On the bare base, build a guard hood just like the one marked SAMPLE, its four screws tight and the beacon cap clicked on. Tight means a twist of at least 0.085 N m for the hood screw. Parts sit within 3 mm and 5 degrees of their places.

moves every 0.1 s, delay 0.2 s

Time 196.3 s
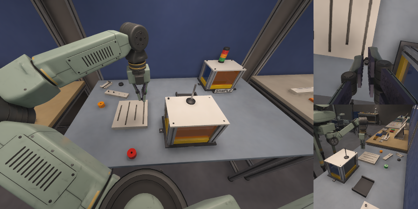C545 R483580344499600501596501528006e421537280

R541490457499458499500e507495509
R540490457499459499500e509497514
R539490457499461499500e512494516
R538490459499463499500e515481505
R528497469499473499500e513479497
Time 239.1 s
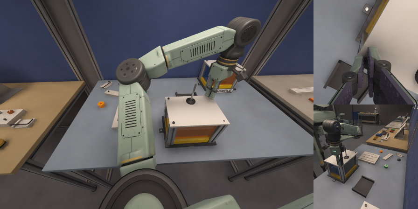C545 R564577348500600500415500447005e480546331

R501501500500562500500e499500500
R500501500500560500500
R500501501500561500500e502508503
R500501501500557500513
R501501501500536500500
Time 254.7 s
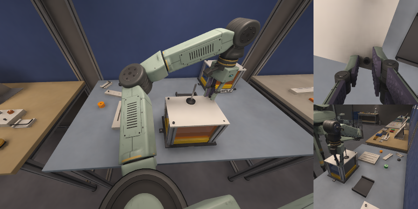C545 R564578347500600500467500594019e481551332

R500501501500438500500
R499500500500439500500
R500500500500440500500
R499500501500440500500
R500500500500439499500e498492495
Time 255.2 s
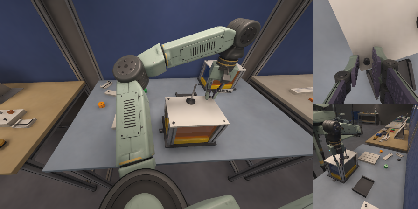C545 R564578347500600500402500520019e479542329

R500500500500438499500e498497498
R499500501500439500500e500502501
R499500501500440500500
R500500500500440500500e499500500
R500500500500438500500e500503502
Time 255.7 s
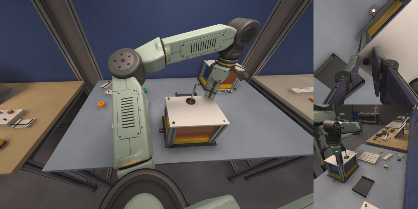C545 R563578347500600500440500420019e478538326

R500501500500438500500e500503501
R500501500500438500500e499499499
R500500500500439500500e499498499
R500501500500439500500e499502501
R499500500500439500500e499501500
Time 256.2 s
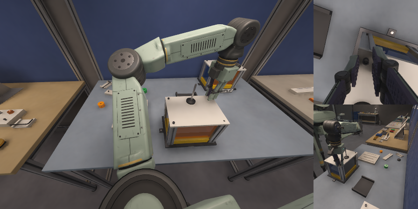C545 R563578347500600500545500411019e478537326

R500500500500439500500e500503501
R500501499500439500500e499497498
R500501499500438500500e499500500
R500501499500440500500e500500500
R501501500500440500500e500502501
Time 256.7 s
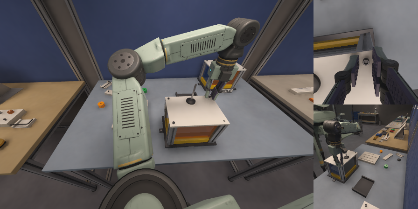C545 R563578347500600500600500502019e478537326

R501501500500438500500
R501501500500439500500e499495497
R501501499500443500500e499498498
R501501500500464499500
hold
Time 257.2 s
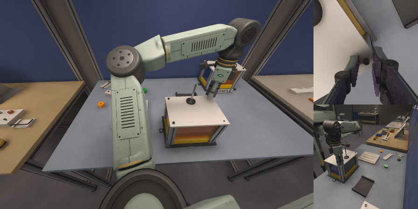C545 R563578347500600500542500591019e478536325

R500501500500498500500
hold
R500501500500501500488
hold
hold
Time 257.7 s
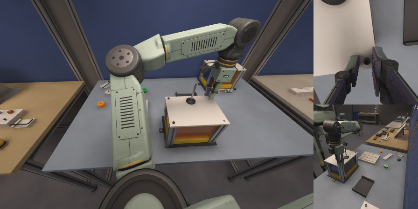C545 R563578347500600500510500599019e477535325

R500500501500500500500
hold
hold
R500500500500504500500
R500500500500525500500
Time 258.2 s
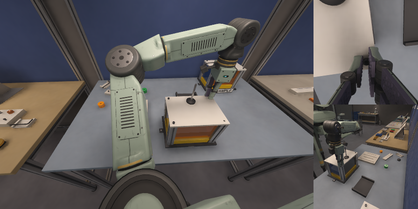C545 R563578347500600500511500599008e477535325

R500500500500548500500
R500500500500559500500e503521511
R500500500500561500500
R500500500500562500500
R500500500500560500500
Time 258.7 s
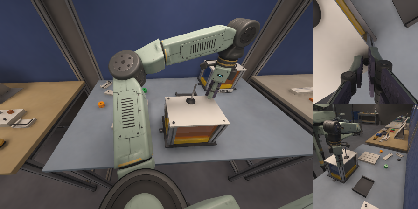C545 R563578347500600500563500578007e478540328

R500500500500561500500e501506503
R500500500500562500500
R501499500500560500500e500498499
R501499499499562500500
R501499499500560500500e499496498
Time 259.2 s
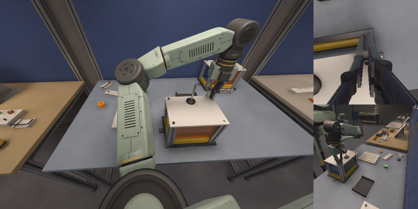C545 R563578347500600501597500477007e479547331

R501499499500562500500
R500499499500561500500e500499500
R500499499499562500500e500500500
R501499499500561500500e499495498
R501499499500560500500e501499500
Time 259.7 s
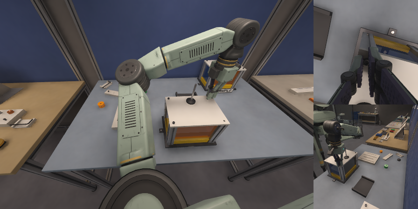C545 R563578348500600500522500402007e479546330

R501499499500561500500e502501501
R500499499500561500500e501500500
R500499499500562500500
R500499499500561500500e501499500
R500499499500561501500e500497499
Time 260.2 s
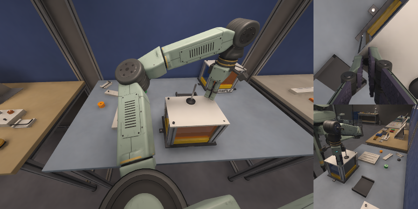C545 R563578347500600500421501438007e479546330

R500499499500560500500e499495498
R500499500500561500500
R500499500500561500500e500499500
R499499500500561500500e500500500
R499500500500556500512
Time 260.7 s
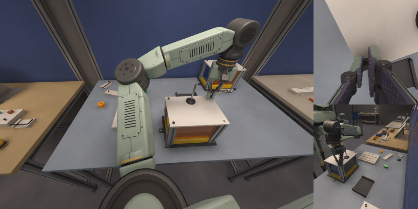C545 R564578347500600500410500544007e479547331

R500499500501537500500
hold
R500500500500502500500
hold
hold
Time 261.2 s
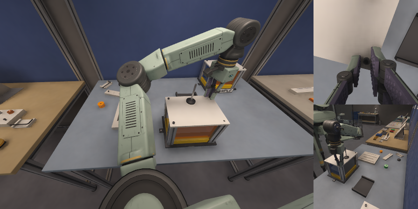C545 R563578347500600501466500594018e480549331

hold
R500501500500475500500
R500500500500450500500
R500500501500440500500
R501500501500440500500
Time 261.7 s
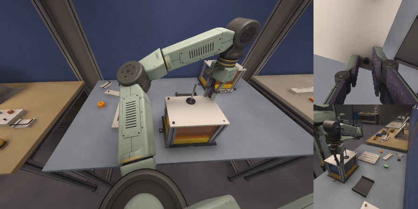C545 R563578347500600500454500589019e480548331

R500501501500440500500
R499501501500440499500
R498501502500439499500e496491495
R499501501500440500500
R499501500499440500500e498499499
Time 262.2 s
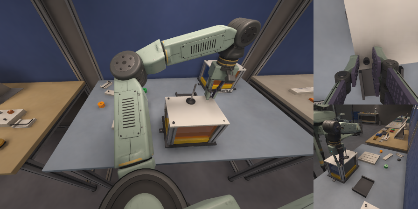C545 R563578348500600501400500498019e478539327

R499500499500439500500e498502501
R498500499500440500500e498503501
R498500499500440500500e498499499
R499500498500439500500e498500499
R499500498500438500500e499502501
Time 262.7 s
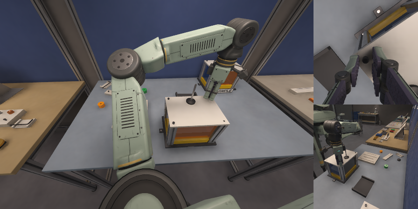C545 R562578347500600500456500410019e477537326

R500500498500440500500e499500500
R501500498500439500500e500502501
R501500498500440500500e499497498
R502500498500439500500e501500500
R502500498500440500500e502498500
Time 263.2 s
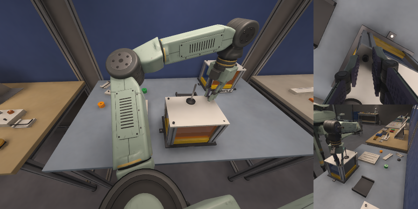C545 R562578347500600500561500421019e477538326

R503500498500443500500e503503502
R502500499500463500500
R501501500500486500500
hold
R500500500
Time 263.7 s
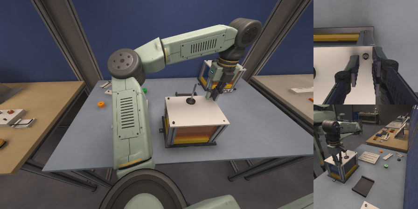C545 R563578346500600500600500506019e477537326

R500500500500500500481
hold
hold
hold
hold
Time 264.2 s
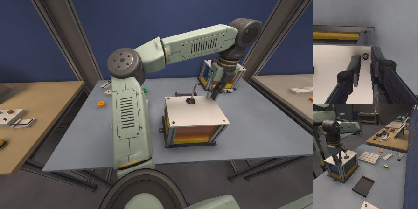C545 R563578346500600500600500509011e478537326

hold
R500500500500505500500
R498500500500525500500
R497500501500546500500
R497500501500556500500
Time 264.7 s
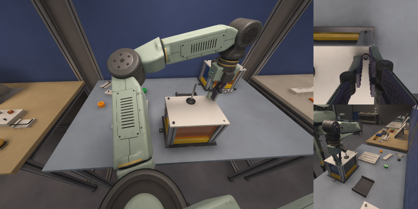C545 R563578346500600500600500501009e477537326

R498500502500559500500e503522510
R498500502500559500500e502515507
R499500503500560500500e500505502
R499500503500560500500e499500500
R500500503500560500500e500498499
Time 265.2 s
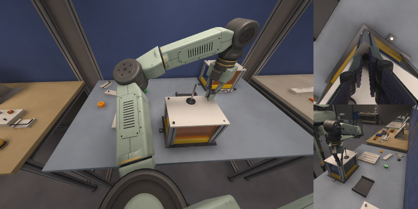C545 R562578346500600500553500415009e478546330

R501500503500558500500
R501500503500559500500e501499500
R502500502500558500500e502498500
R503500502500559500500e501497499
R503500501500559500500
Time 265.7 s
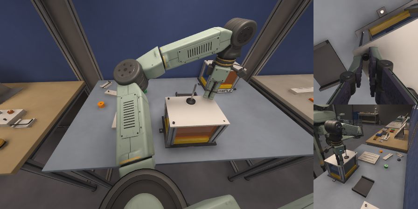C545 R562578348500600500448500414009e478547330

R504500501500559500500e503499500
R503500500500560500500e503499500
R503500499500560500500e503501501
R503500499500560500500e502499500
R503501498500556500514
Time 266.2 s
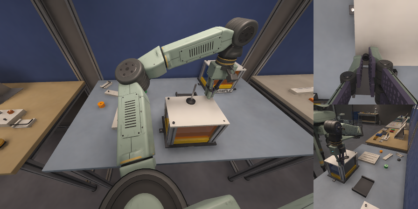C545 R563578349500600500400500505008e479546330

R501501497500537500510
R500501499500513500500
hold
hold
hold
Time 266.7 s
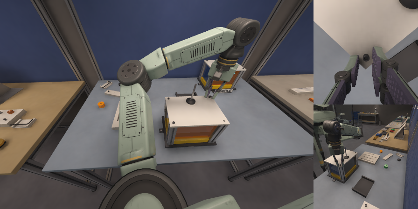C545 R564578348500600500423500564019e481547331

R500501500500500500481
hold
hold
hold
hold
hold
